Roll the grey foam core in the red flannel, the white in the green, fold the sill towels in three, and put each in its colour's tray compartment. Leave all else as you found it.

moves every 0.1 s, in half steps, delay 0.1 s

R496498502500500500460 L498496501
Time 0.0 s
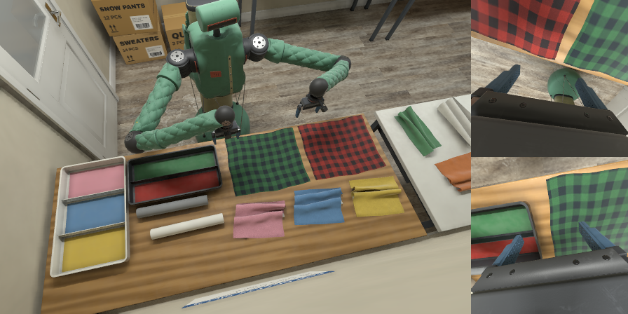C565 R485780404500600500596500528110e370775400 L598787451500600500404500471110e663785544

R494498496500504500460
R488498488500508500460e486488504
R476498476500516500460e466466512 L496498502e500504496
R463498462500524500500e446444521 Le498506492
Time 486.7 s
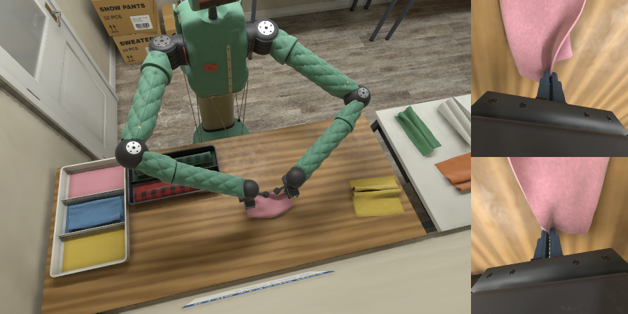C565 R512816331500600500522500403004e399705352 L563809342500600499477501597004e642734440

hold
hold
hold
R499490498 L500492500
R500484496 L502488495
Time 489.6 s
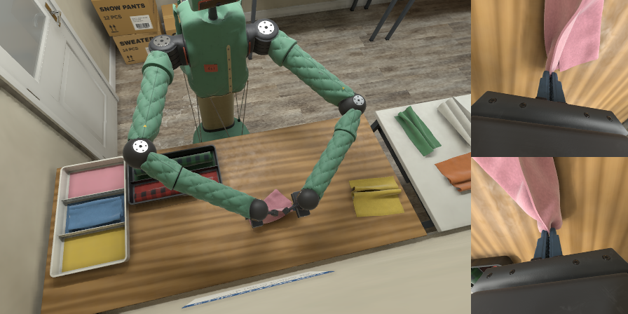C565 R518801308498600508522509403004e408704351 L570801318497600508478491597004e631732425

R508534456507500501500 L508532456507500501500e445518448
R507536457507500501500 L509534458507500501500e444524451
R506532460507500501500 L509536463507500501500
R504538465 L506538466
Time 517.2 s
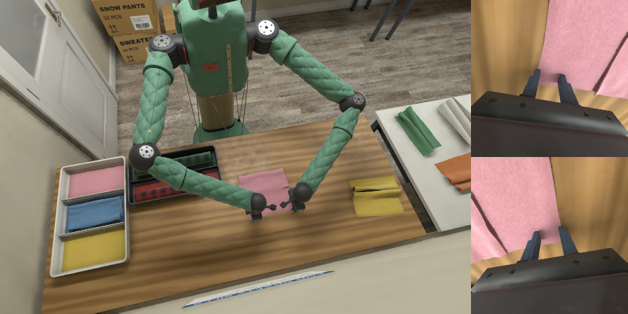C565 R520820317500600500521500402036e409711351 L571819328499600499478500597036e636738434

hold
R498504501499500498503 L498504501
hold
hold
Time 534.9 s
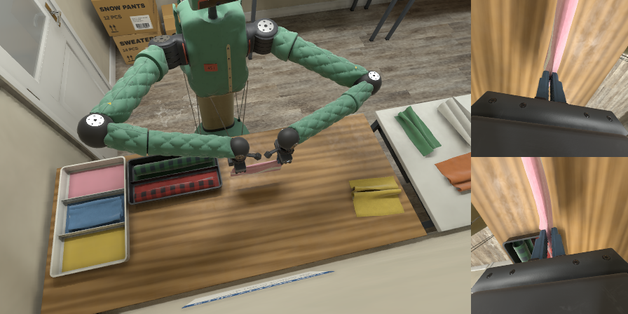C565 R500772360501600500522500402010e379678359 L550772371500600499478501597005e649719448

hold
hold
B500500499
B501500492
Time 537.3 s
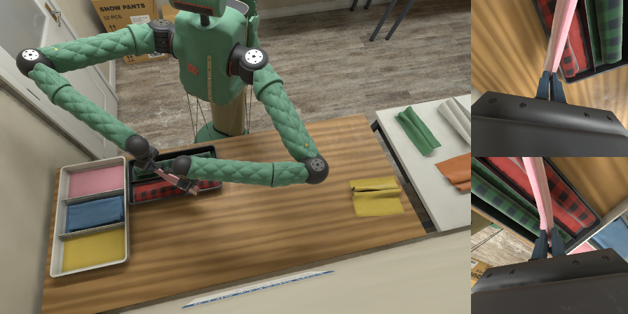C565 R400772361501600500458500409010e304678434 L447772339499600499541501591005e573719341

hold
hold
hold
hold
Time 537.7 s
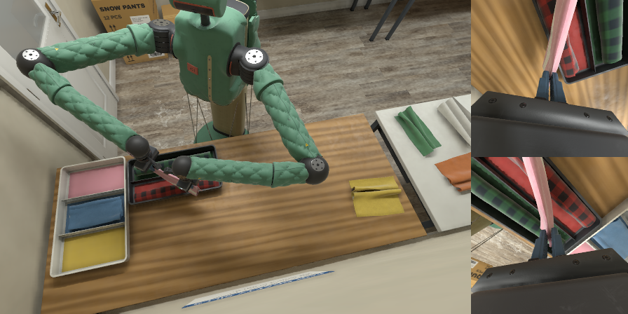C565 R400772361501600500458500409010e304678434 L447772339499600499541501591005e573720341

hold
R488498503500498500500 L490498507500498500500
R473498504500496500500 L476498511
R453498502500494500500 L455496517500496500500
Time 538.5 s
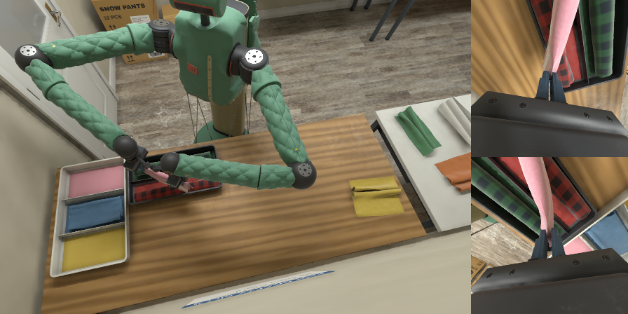C565 R386772361501600500465500406010e297680442 L434772343500600499535501594005e560721336

R418492505498488501500e471512547 L427496528498488501500
R417496508499488503500e471516547 L427498528498490501500e415506482
R416496508501488502500e473516546 L426498526501488502500e415504484
R416496508500488500500e474516543 L422496527501488502500
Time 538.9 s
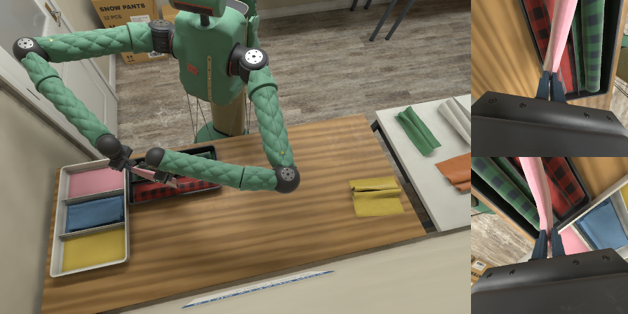C565 R369772363500600500473500404010e291681454 L419772349500600499527501596005e545721332

R417498506500488500500e477518541 L421496530500488500500
R419498507501486502500e479516536 L423494529500488500500
R421500506501486502500e483520534 L423498529500486500500
R422496508500488500500e483516534 L421496526499486503500
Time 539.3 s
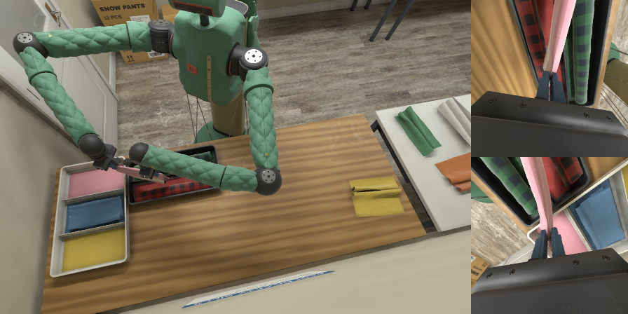C565 R350772364500600500483500401010e284684467 L400771355500600500517500599005e523721330

R422498508500488500500e485518534 L422500527498486501500
R419496507501486502500e486514531 L422498527500488500500
R421500506499486503500e488516526 L424502531500488500500
R424500507499486503500e489516523 L425502528501486502500
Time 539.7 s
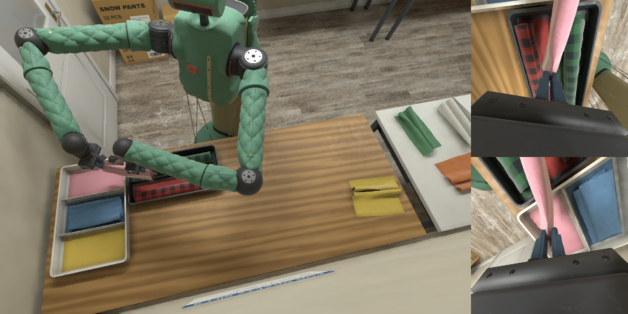C565 R335772365500600500491500400010e281686474 L386772359501600499510501600005e510722330

R426502508500488500500e490516522 L425502528499486503500
R425502509500486500500e492518521 L426504530501486502500
R422500508500486500500e493516519 L428500531500486500500
R422500508501486502500 L427500532500486500500
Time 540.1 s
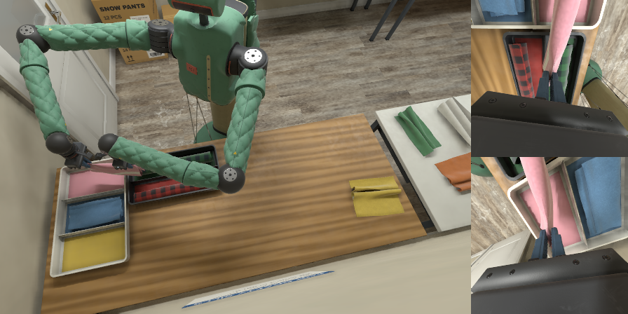C565 R316773367501600500502500400010e278688484 L368773366500600500499500600005e489723333

R426502506501488502500 L428502531498486501500
R428504503499488503500 L427504532499486503500
R427506503498488501500 L424504531499486503500
R427506505500486500500e497514504 L425502528500486500500
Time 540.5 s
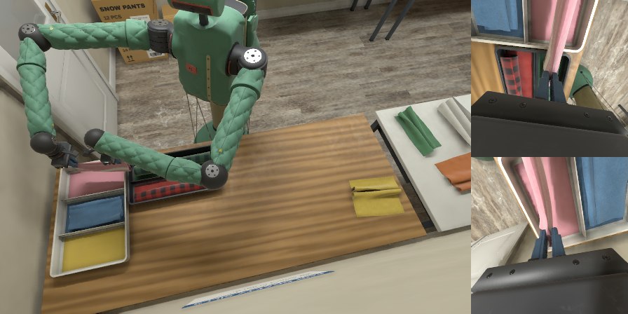C565 R303775367500600500510500401010e277690487 L354774372500600499490501600005e477724337

R428506507500486500500e499512498 L428502529500486500500
R435504504499488503500e499510494 L433502527499488503500
R446502503499490503500 L440502523499490503500
R461496503500492500500 L456500518498492501500
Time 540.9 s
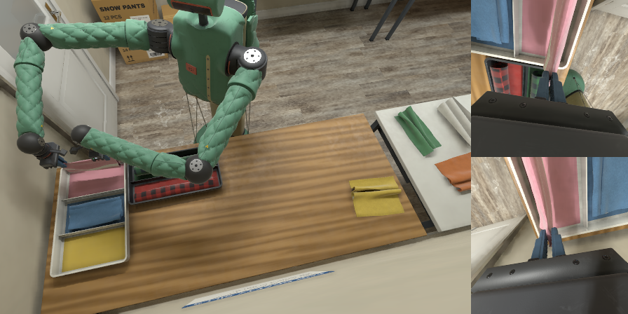C565 R286777368500600500520500402010e276692491 L337775378500600499481501598005e459724344

R473498504500494500500 L471502514500494500500
L487498506
R498496501
hold
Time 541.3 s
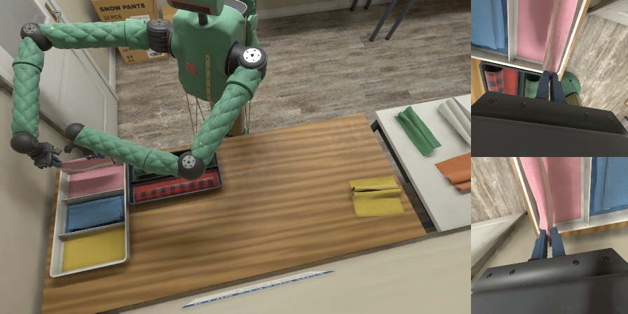C565 R283777368500600500523500403010e276693492 L333776379500600499478501598005e455725346

L504498503500498500500
hold
hold
hold
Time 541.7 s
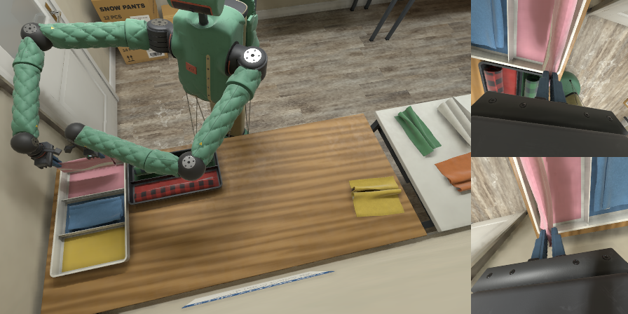C565 R282777368500600500523500403010e276693492 L333776380500600499478501597005e455725347

hold
R504494500 L506496499
R507494501
hold
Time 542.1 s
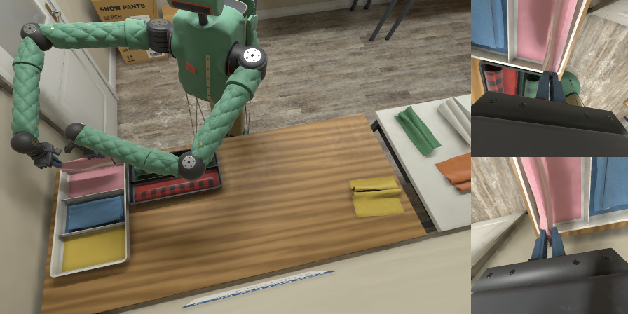C565 R283777368500600500523500403010e276693492 L333776379500600499477501597005e455725346

hold
L503496501
R503496501
hold
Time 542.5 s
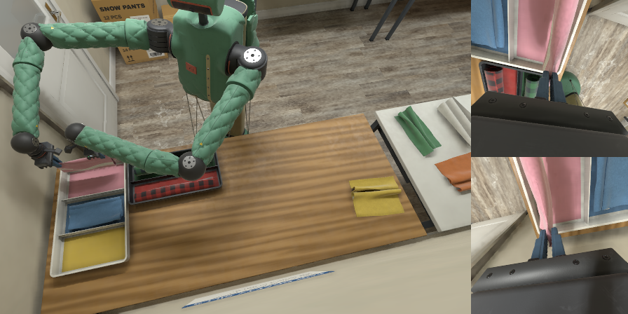C565 R283777368500600500522500403010e276693492 L333776379500600499478501597005e455725346

Re503516483
R502500504 L502502504
R498508505 L500510504
R497516508 L497516508
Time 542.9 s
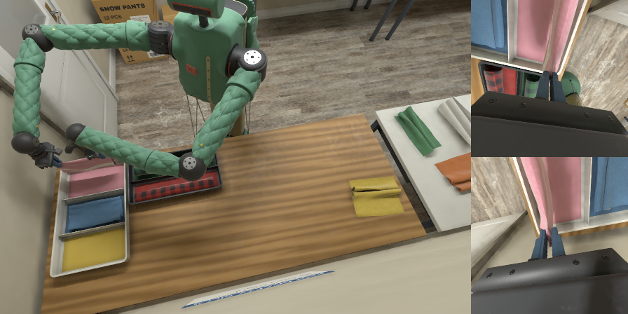C565 R283778368500600500523500403010e276695493 L333777379500600499478501597005e455727346

R496530511 L494528511
R493536512 L493536512
R490536511 L492540511
R493540510 L494542507
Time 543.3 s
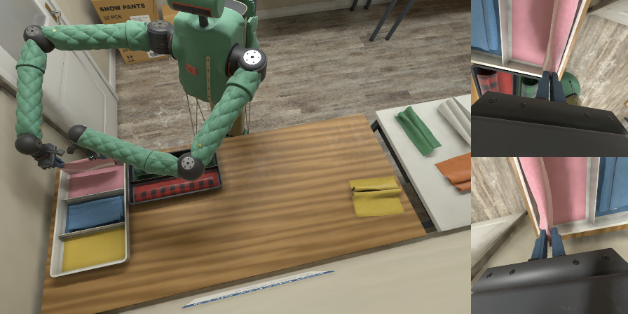C565 R281784370500600500523500403010e275697493 L331784381501600500478501597005e453730348

R497540504 L498540505e486524513
R500540496 L501540497e492522511
R505538487503500501500 L505536487501500502500
R510532478 L509532476504498503500
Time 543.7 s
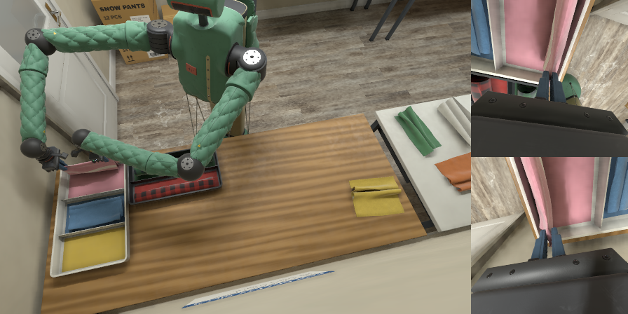C565 R280793370500600500522500403010e275700492 L330793381500600499478501597005e453734349

R512524468505500502500 L510526469505498502500
R513520465505500502500 L510524464505500502500
R514520465505500502500 L510522464505500502500
R513520467505500502500 L511522466505500502500
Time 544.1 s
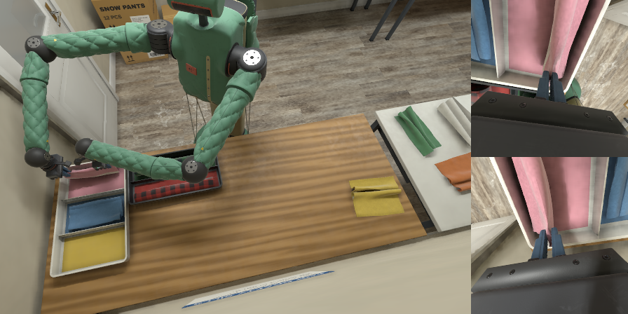C565 R282799364500600504522504403010e277702483 L332799374499600503478497597005e456738348

R512522468505500502500e521514426 L512524468507500501500
R511524466505500502500 L512524468507500501500
R509526467505500502500 L513526465505498502500e506520504
R510528469505500502500 L511526466505498502500
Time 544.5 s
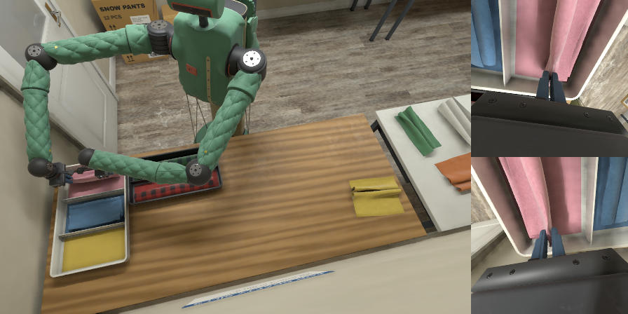C565 R284805357499600508522508403010e280703472 L333804368498600508478492597005e459743347

R511528471505500502500 L511528471505500502500
R510530473505500502500 L511530475505500502500
R506522475504500503500 L509524476505500502500
R505516482503500501500 L507516481
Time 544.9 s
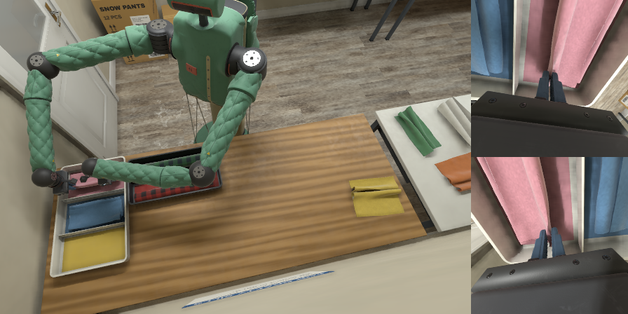C565 R285811350498599512522513403010e283706462 L335811361497599512477488597005e463746347

R506510489 L505510487
R504502494 L505504496
hold
L503496501
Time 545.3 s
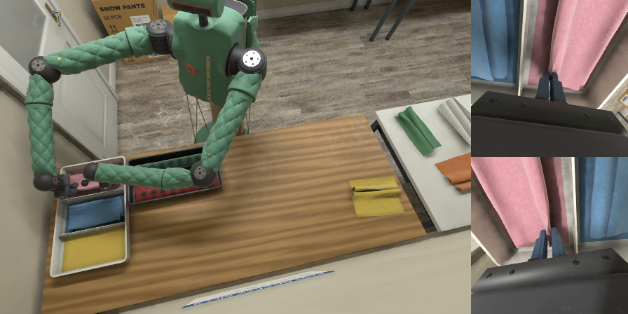C565 R285814348498599513522514403010e285708458 L336813359497599512478487597005e464748347

hold
hold
hold
R503496501501500502520 L503498501500500500525
hold
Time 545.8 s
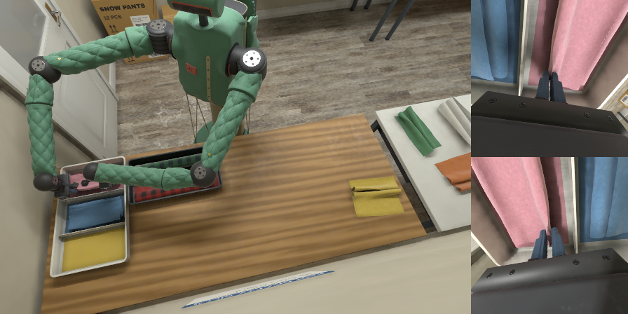C565 R285814348498599513522514403010e285708458 L336813359497599512478487597005e464748347

hold
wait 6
R501494502
hold
hold
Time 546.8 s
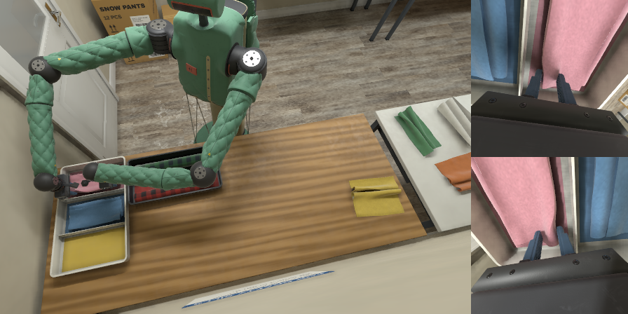C565 R285814348497599514522514403030e285707457 L336813359497599512478487597030e463748347

hold
R503488501 L503486501
R503476501499500498500 L503474501
R503458501497500499500 L504456503497500499500
R503444501496500500500 L505444502496500500500e486472498
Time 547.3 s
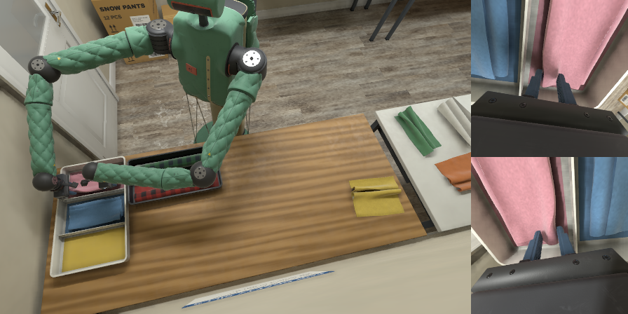C565 R285812348497599514522514403030e285707458 L336811358497599512478487597030e464747347

R509430496493500499500 L509432496494500501500e490464493
R515426493493500499500 L515426489493500499500e496462491
R525426486493500499500 L522428485493500499500e500466491
R529430482495500498500 L526428481493500499500e504464489
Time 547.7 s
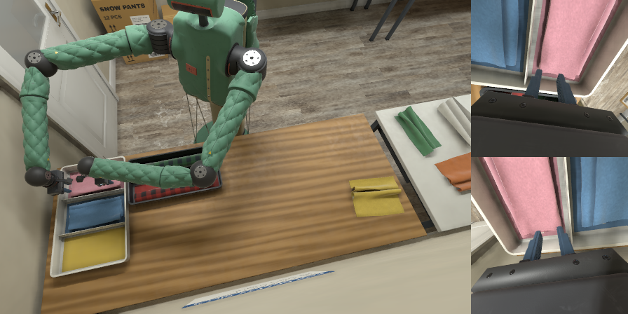C565 R286800347498600509522509403030e283702462 L337799358498600508477491597030e465739344

R534428478493500499500 L531430477492500497500
R533434480493500499500 L532434479492500497500
R528436480492500497500 L529438482495500498500
R525442484494500496500e510488478 L525446484495500498500
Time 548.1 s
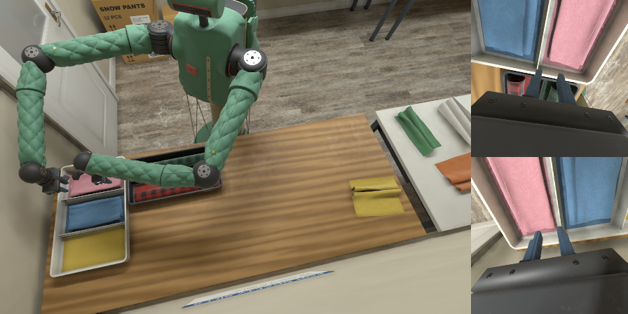C565 R292786343499600504522504403030e284697463 L342786353499600503477497597030e469731340

R519456489495500498500 L520458486495500498500
R514466491 L514468491
R507486497 L510484498
R505492497
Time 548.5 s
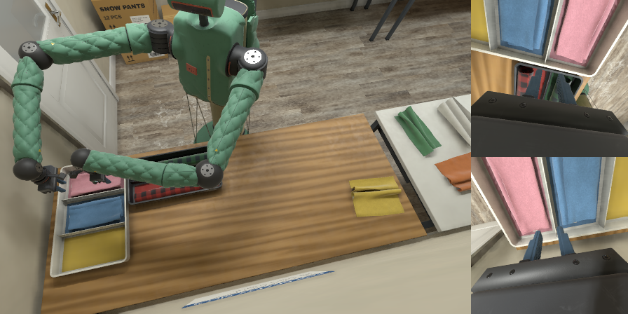C565 R296777340500600500522500403030e284693463 L346777350500600500477500597030e472725338

hold
hold
hold
B498504502
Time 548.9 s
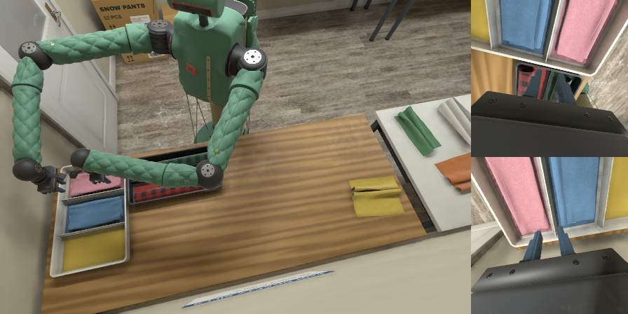C565 R296777339501600500522500403030e284693463 L346777350500600500477500597030e473725338

B496510507
B492518514
B489526520
B485534525
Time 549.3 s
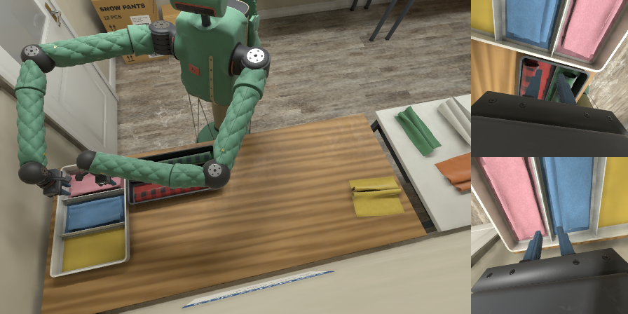C565 R306777335501600500525500403030e289692459 L356777347500600500475501597030e481725338

B483540530
B479546535
B476553541
B474556544
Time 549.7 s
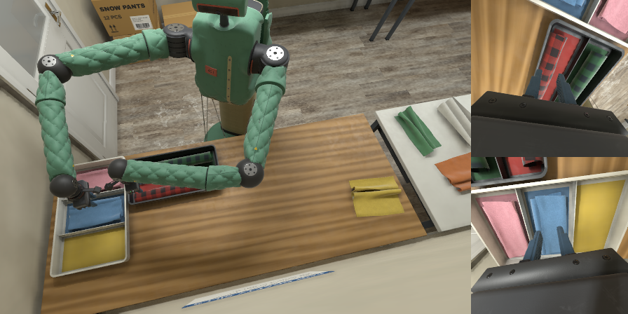C565 R342776321500600501534500406030e311692444 L391776337500600500466500594030e513725340

B472560548
B470564550
B469567551
B468567552
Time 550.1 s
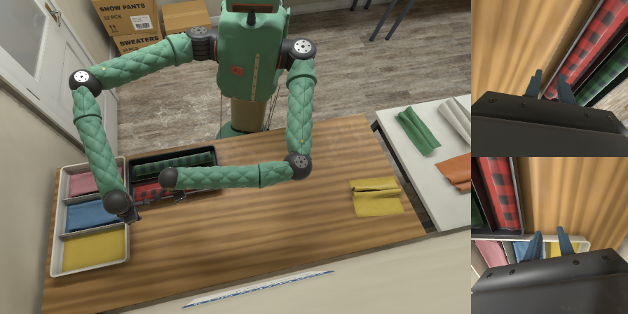C565 R395777306501600501546500411030e348693425 L442777329500600500454500589030e561725348

B468568553
B468568554
B470566551
B470565550
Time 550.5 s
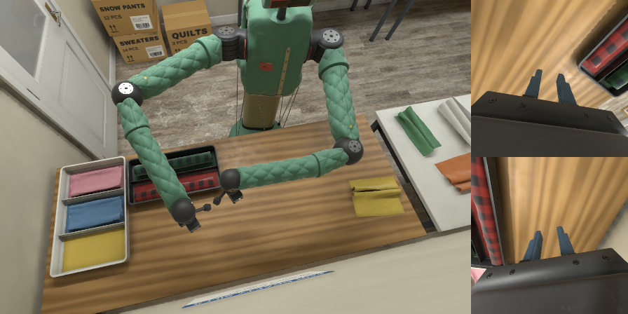C565 R464776298500600501560500420030e402693406 L506776328500600500439500580030e625725369

B471562548
B473558545
B475553541
B478548537
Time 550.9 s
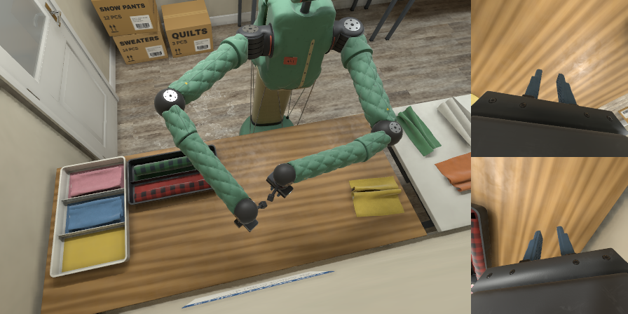C565 R511776299500600501569500428030e433693400 L549776334500600500431500572030e658725386

B481542533
B485535527
B488526521
B491519515
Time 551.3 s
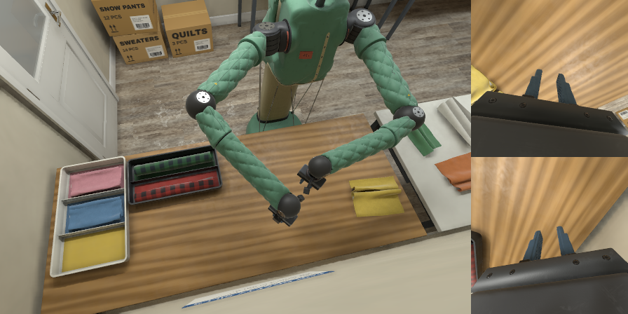C565 R547776304500600501575501434030e462693397 L582776342500600500425500566030e688725404

B495512509
hold
hold
hold
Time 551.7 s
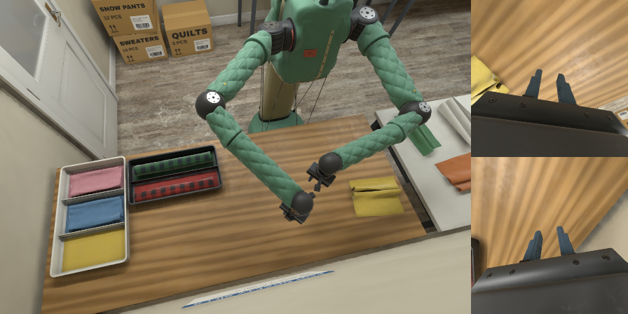C565 R556777306500600501577500436030e472693397 L590776344500600500423500564030e697725411

hold
hold
hold
hold
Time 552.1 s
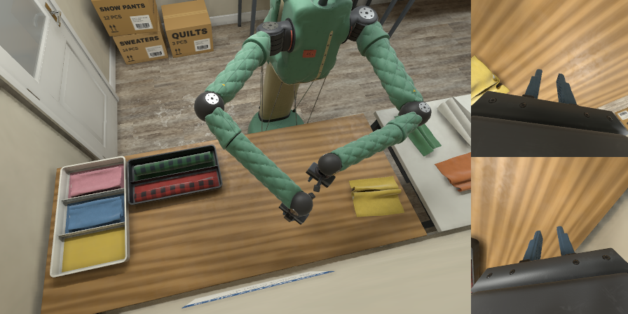C565 R556777306500600501577500436030e472693397 L590776344500600500423500564030e697725411

hold
hold
hold
R512496507500502500506 L516498501500504500506
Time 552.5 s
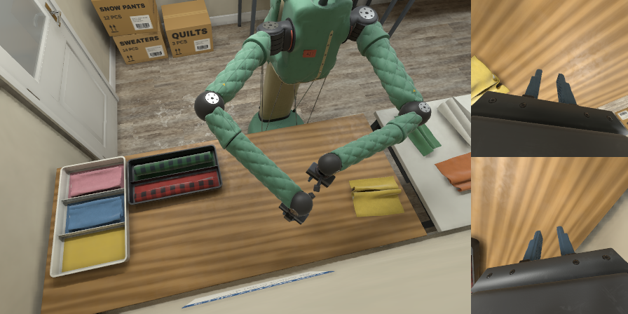C565 R555777305500600501576500436030e471693397 L589777344500600500423500564030e697725411

R527496510500506500500 L535500499500506500500
R546498514500512500500 L562500495500512500500
R562502515498516501500 L582502491500516500500
R575504518498518501500 L601504488500520500500e557506522
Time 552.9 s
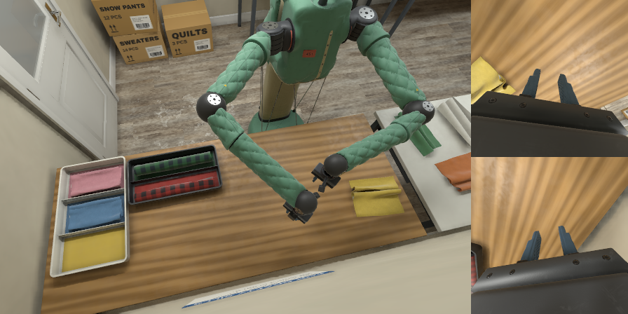C565 R561777307500600501573500431036e474693396 L598777343500600500427500569036e702725412

R583504521500520500500 L609508489500522500500e564504528
R583502521500522500500 L609506489500522500500e559504528
R585502522500522500500 L609504487500524500500e557506528
R583504521500522500500e570508470 L609504487500524500500e555506527
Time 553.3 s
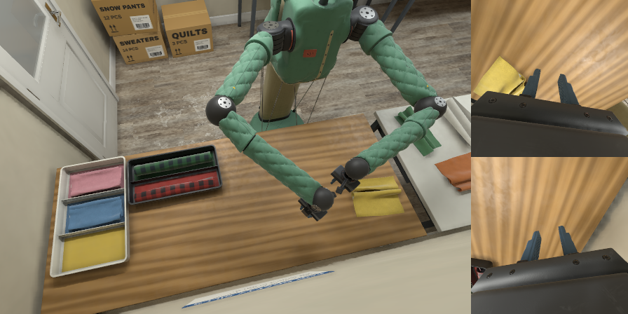C565 R578779311500600500562500421036e482692391 L619779340500600500439500579036e716725419

R583504521500522500500e571508472 L610502486500524500500e551506529
R583500521500522500500e571506472 L610498484500522500500e547504529
R582504524500522500500e570512474 L610500484500522500500e542504529
R581504522499522498500e572512475 L610502486500522500500e541504527
